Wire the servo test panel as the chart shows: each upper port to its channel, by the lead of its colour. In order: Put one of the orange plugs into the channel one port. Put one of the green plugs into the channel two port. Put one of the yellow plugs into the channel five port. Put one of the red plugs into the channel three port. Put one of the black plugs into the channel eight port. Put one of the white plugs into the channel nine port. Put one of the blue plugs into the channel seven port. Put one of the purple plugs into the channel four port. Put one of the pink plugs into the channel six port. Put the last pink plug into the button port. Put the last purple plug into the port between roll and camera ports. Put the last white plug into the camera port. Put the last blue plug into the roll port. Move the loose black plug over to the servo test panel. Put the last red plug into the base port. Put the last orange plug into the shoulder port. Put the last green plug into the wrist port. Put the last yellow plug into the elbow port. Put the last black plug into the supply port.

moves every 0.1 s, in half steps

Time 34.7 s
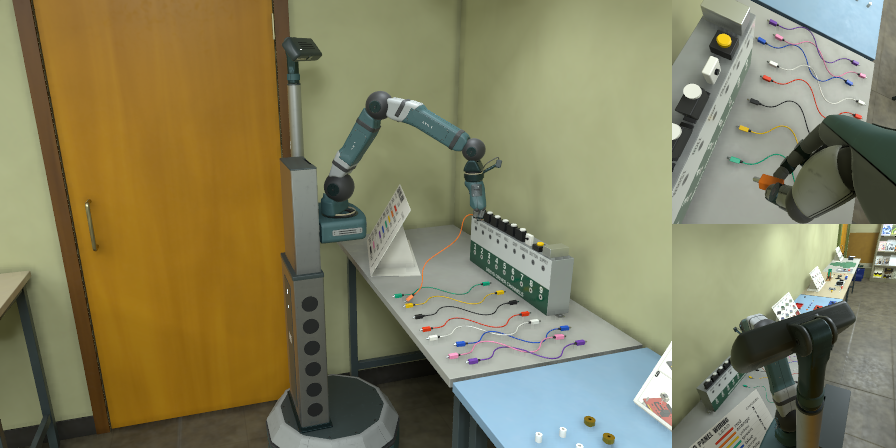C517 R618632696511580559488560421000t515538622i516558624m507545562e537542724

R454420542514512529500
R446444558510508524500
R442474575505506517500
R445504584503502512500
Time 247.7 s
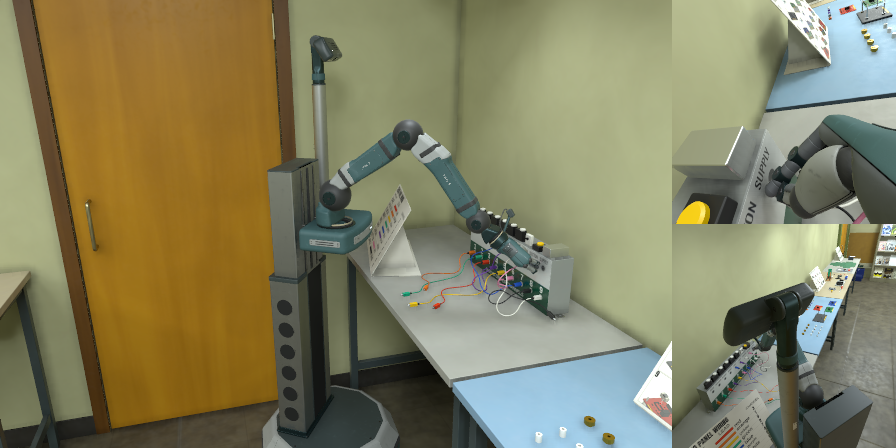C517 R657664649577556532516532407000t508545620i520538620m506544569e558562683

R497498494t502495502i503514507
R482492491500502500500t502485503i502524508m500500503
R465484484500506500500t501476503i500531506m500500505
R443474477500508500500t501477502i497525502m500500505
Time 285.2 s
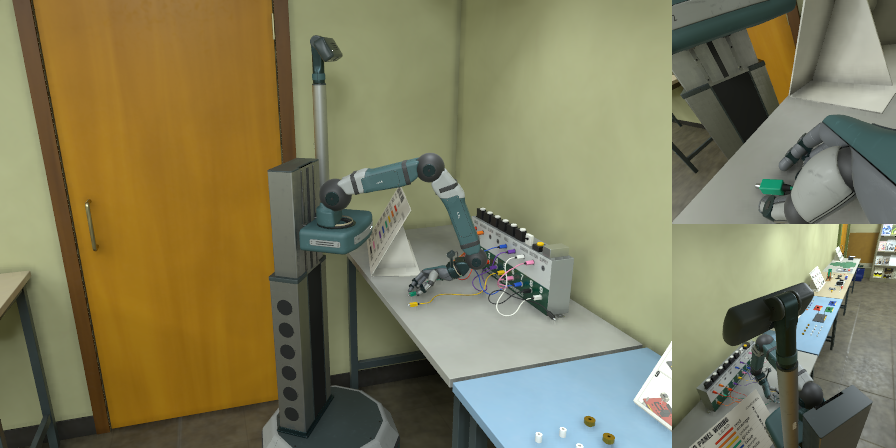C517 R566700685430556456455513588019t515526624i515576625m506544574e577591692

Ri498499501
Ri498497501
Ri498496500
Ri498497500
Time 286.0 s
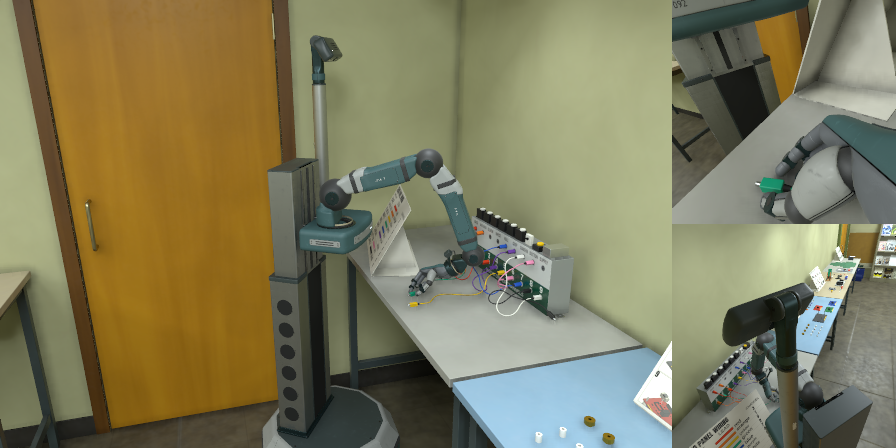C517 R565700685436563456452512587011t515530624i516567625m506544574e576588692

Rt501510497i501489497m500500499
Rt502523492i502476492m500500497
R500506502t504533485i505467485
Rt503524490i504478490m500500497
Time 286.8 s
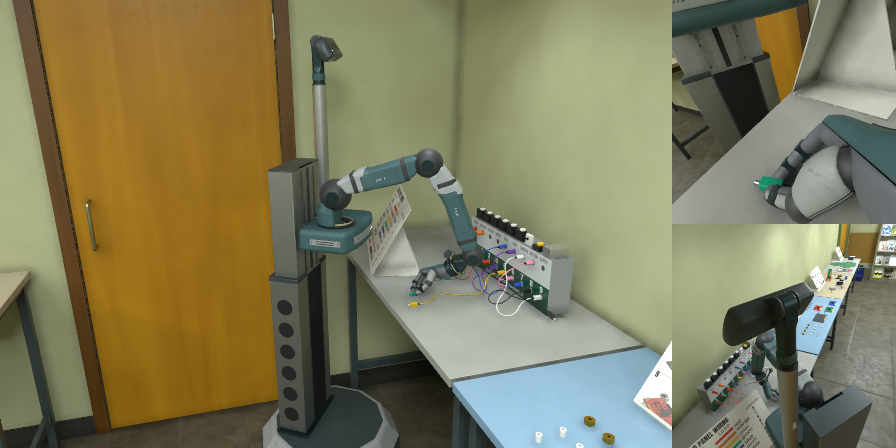C517 R565701685436563456452513587000t516537623i516557623m506544568e576587692

Rt504535482i506470484m500500497
Rm500500497
Rm500500497
hold
hold
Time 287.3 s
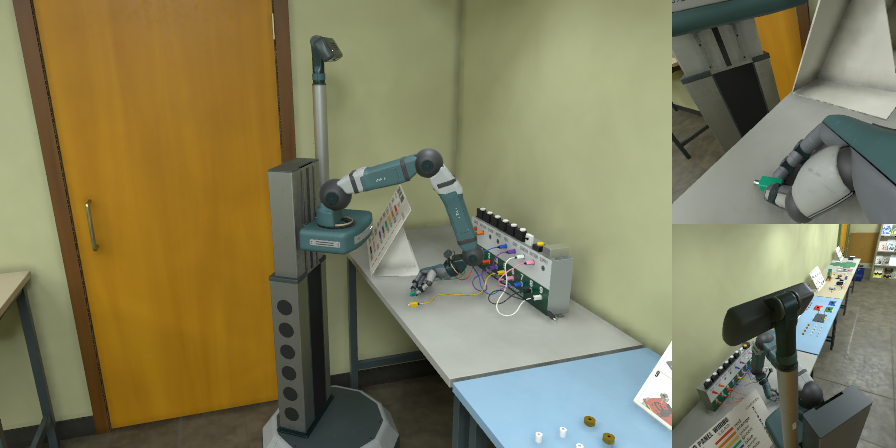C517 R565701685436563456452513587000t516537623i517557623m506544564e575587692

R500500500m500501499
R500492502
R503478504498500498500
R509464505493502497500t503526487i505474487m500501499
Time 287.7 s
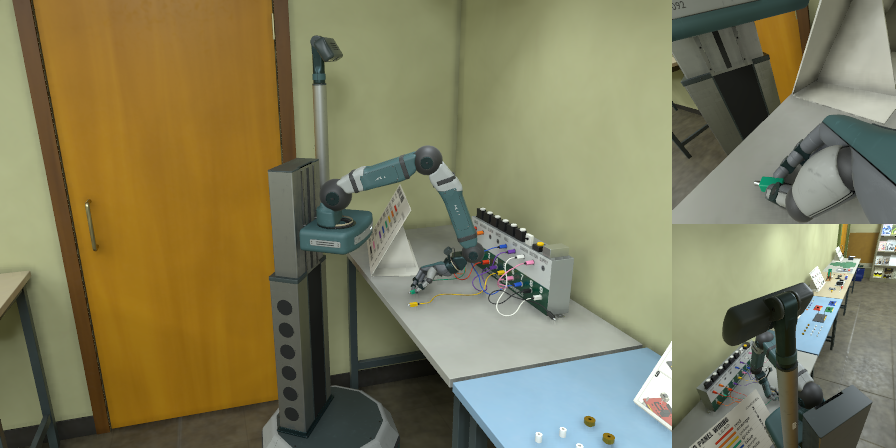C517 R566697685437563455453514587000t515538623i516558624m506545563e575585693

R515456505481510495500t502519492i503480491m500501498
R522450508468520491500t501513496i502486495
R526450512457530487500t502515494i503485494
R528454511453536486500t502520492i503481492m500500501
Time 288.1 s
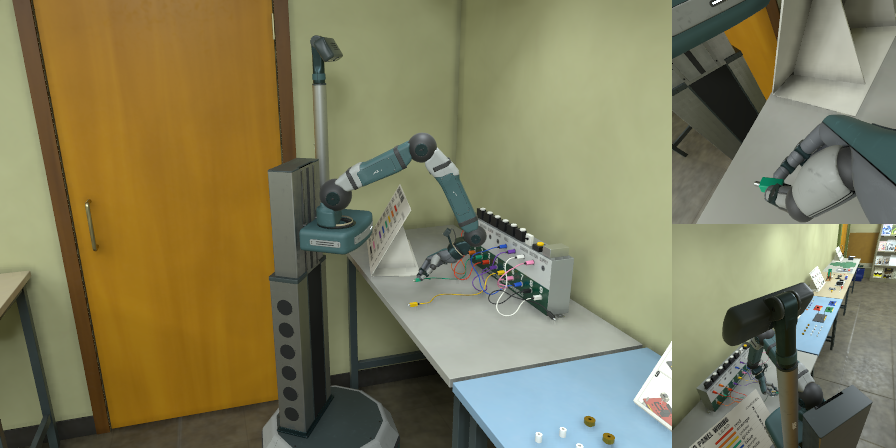C517 R571687688433556451470540586000t515537623i516559624m507546561e570575696

R530458511454540484500t503524489i504477489
R530462509456542483500t503527487i505474487m500499501
R528466507460544483500t504530484i506471484
R528468507462546482500t504533482i505468481
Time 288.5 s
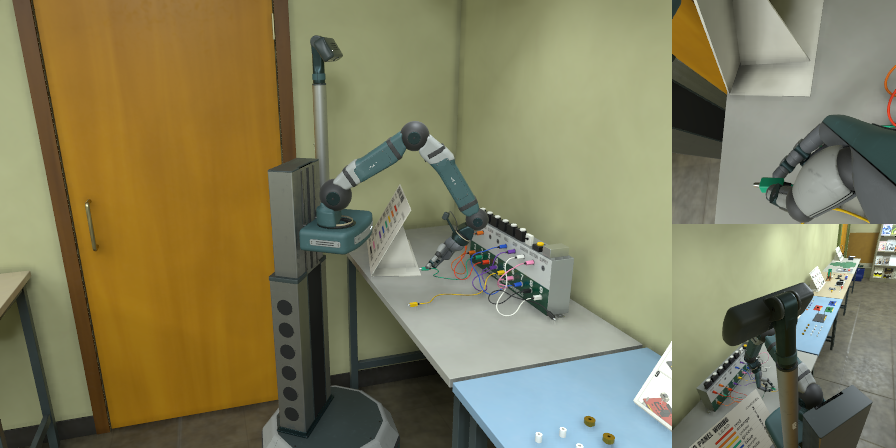C517 R577678690425550457504568573000t514539622i517559624m507545562e565565698

R527470505464550482500t506532482
R527472505466550482500t506532483i506467481
R527472505470552481500
R527474505472552481500
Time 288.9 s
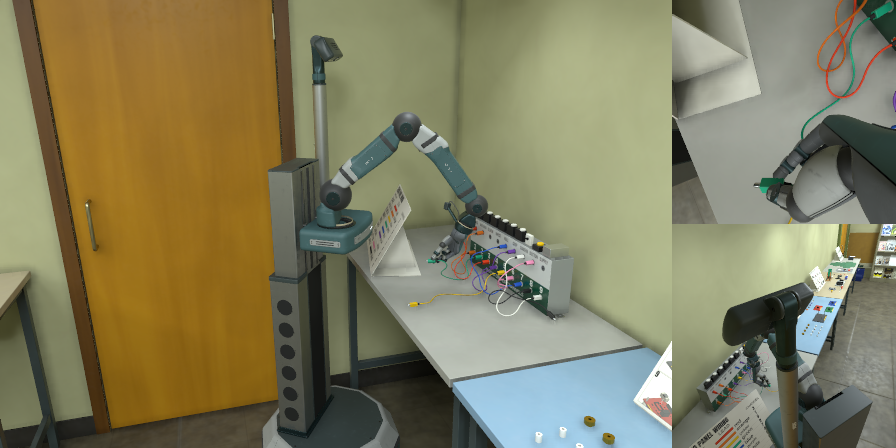C517 R583672692419552475538581545000t514539622i517558624m507545562e558558699

R527474505474554480500
R525476506476556480500
R525476506478556479500
R525478506480556479500
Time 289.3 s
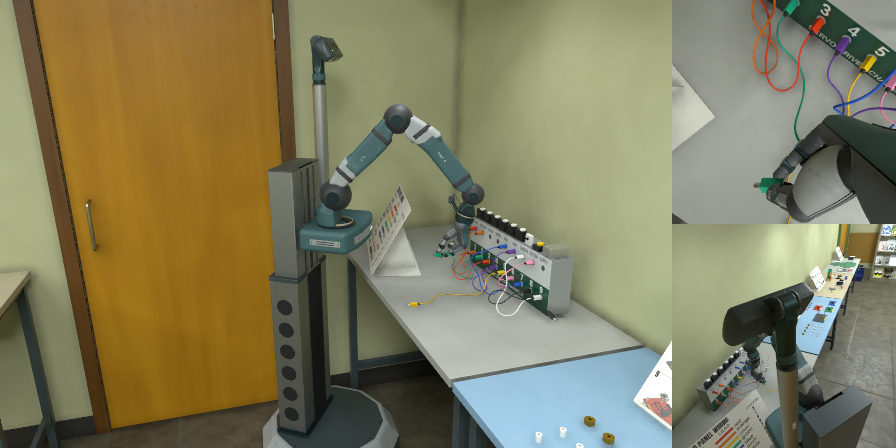C517 R589667695422562499562578509000t514539622i517558624m507545562e551551700

R527478505484558478500
R525478506486558478500
R526480508488558478500
R526482508490558477500
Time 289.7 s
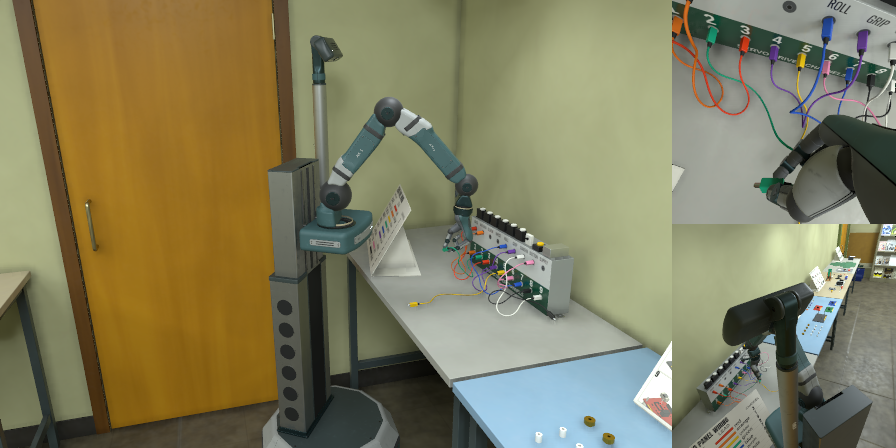C517 R596663697438575523569566471000t514539622i517558624m507545562e543545701

R526484510494558477500
R526486510495558474500
R526488512499558474500
R528488511502558475500
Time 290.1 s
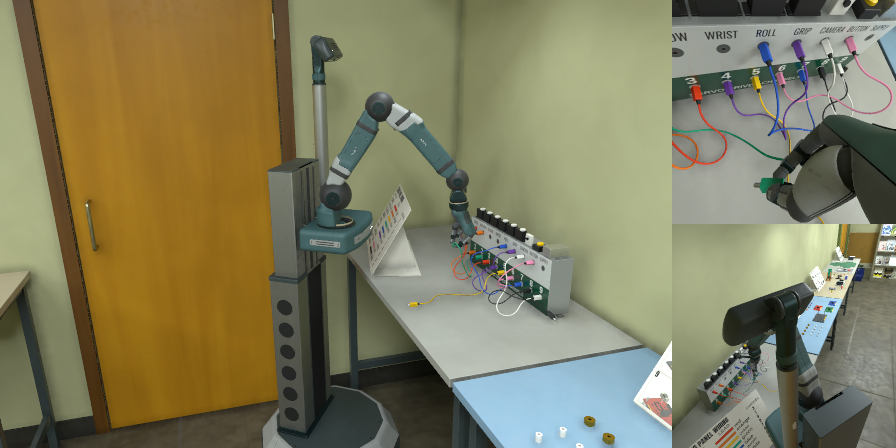C517 R603661700468585543561553441000t514539622i517558624m507545562e536541703

R528492511506558475500
R531498513507558472500
R531500515511556472500
R533504516515554471500t507532482
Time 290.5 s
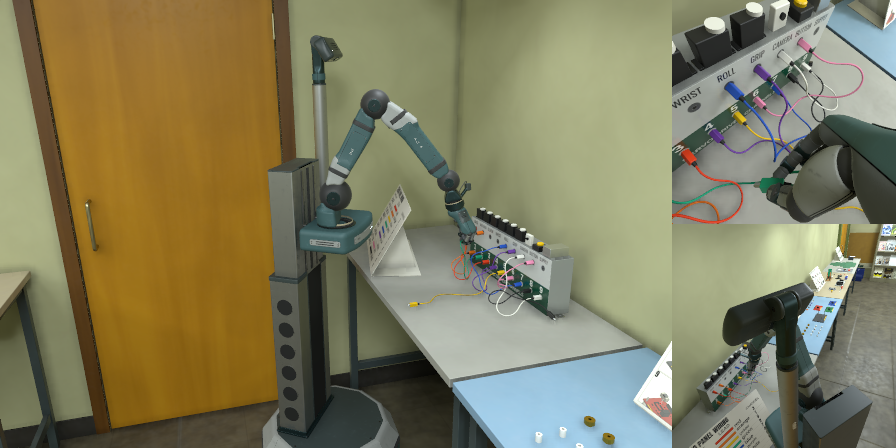C517 R611660704507584554541547422000t514539622i517558624m507545562e533539704

R535508516517554471500
R537514516521554472500t507529485i505471484
R542518519525552471500t507532482i506468481
R548518520527548471500
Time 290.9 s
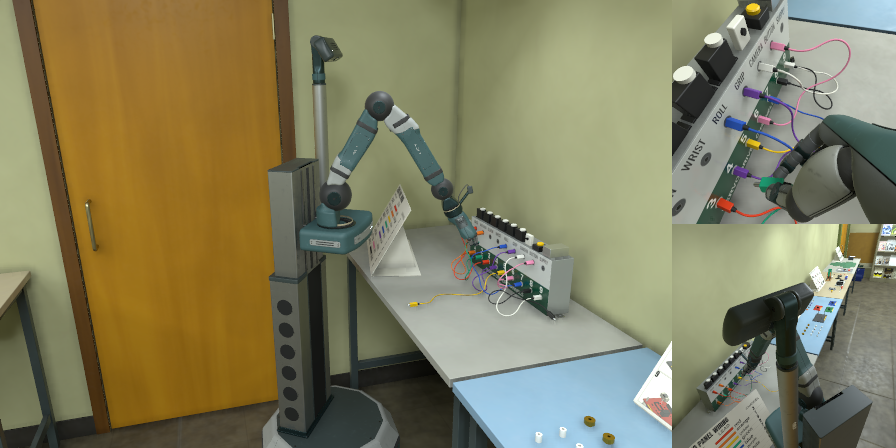C517 R622663708546568557519555419000t515539622i517559624m507545562e536541706

R548518518528542475500
R545516514525532479500t506532483
R541512513516518487500
R534506508507506495500t506529485i506470484
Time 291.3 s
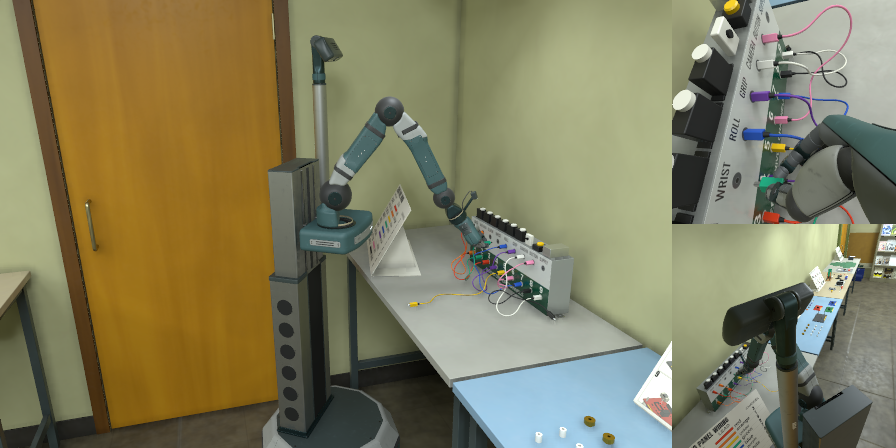C517 R632665711565553554511564424000t515539623i516559624m507545562e544546707

R521502504t505522490i504476489m500501499
Rt504515494i503483493
Rt502512496i502486495
hold
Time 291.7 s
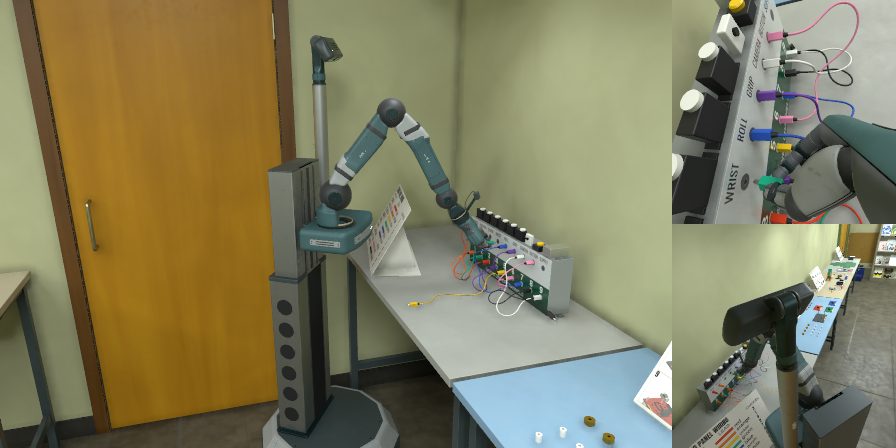C517 R634665711565553555511565424000t518537623i516559624m507546561e546547708

Rm500499501
Rt501516494i503485494
R500498500
R502496502
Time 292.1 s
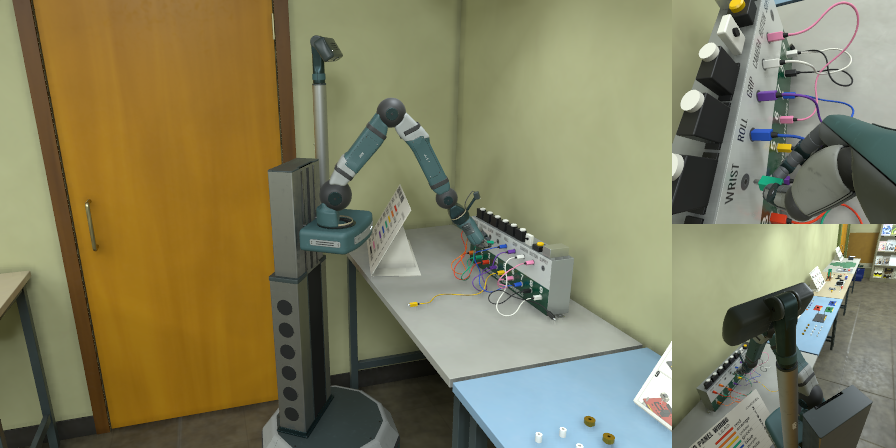C517 R634665711565553555511565424000t517537623i517559624m507545562e546547708

R505494503502502498500t500515495i502484494
R509496505
R511498502
R511500502
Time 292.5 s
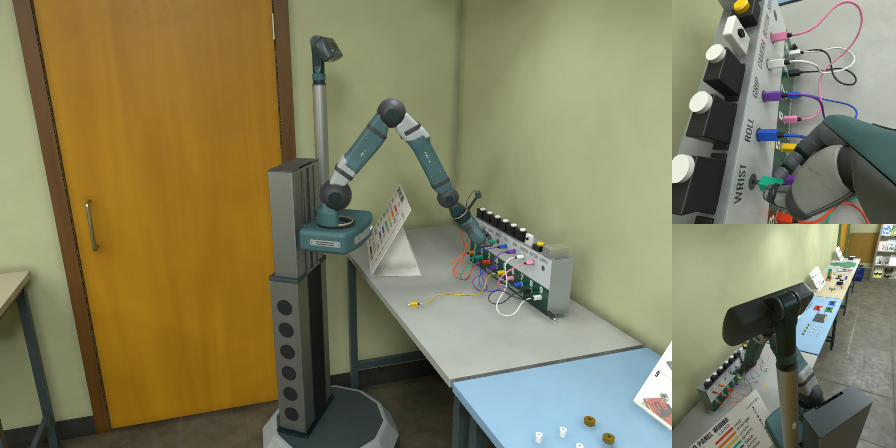C517 R636664712566552555511565425000t517537624i516559624m507545562e546547708

R513502502500500500500
R513502502
R513502504t501517493i503482493
R513502506t502521491i504478490
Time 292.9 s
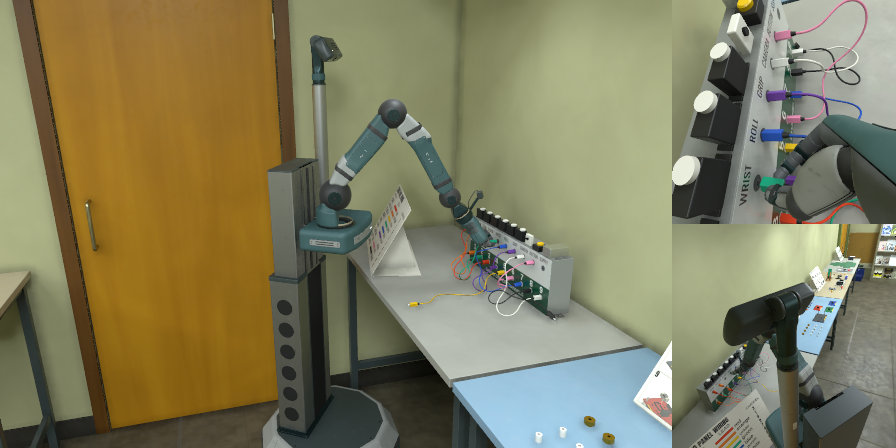C517 R637664712566552555511565425000t515538623i516559624m507545562e547548708

R515500505502500500500t504525489i505475488
R515500505t505528487i506471485
R516498507t505530484i505468482
R516498509t507534482i507465480
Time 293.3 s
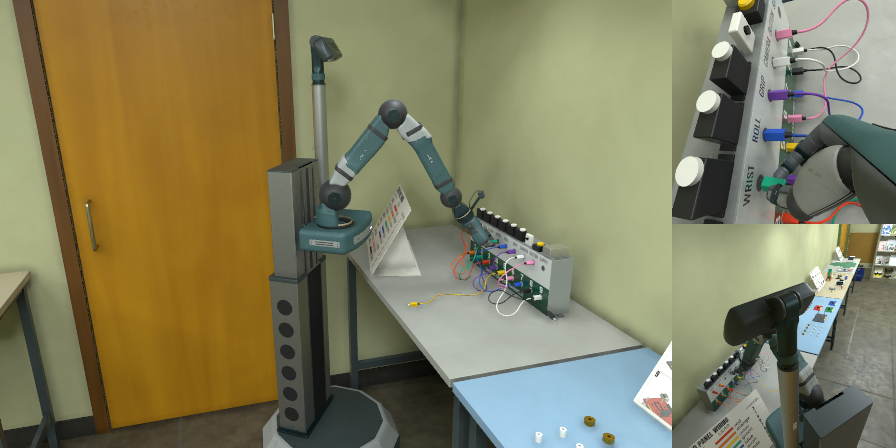C517 R638664713566552555510566426000t514539623i516559624m507545562e548548708

R516496509
R516500507t507533482
R511502504
R513502502
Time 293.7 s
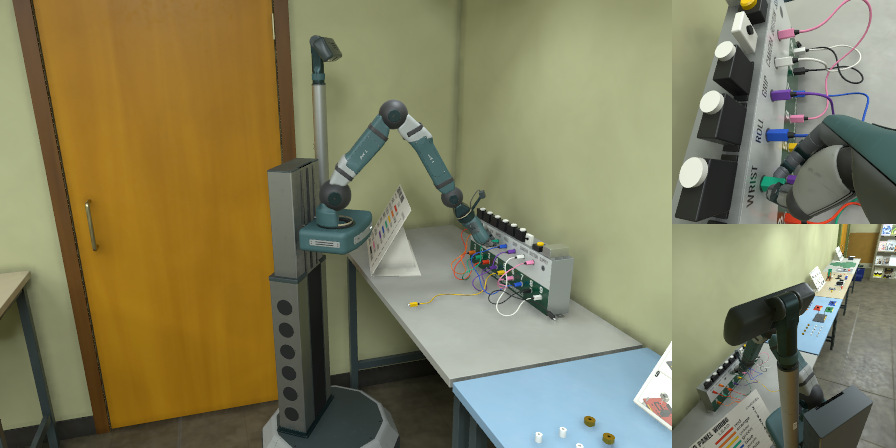C517 R639664713566552555510566426000t514539623i516559624m507545562e548548708

R513504502
R513502504
hold
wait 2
R511502502t504521491i504477490
